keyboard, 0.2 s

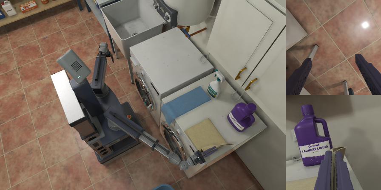R 417 1417 345, 89 -16 42, 45 29 -84, 6. L -440 1693 1334, 0 100 0, -100 0 3, 80. Camera 2367, -4 88 48, 100 5 0

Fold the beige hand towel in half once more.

R> a3 r3 w4 k2 e1 l2 x1
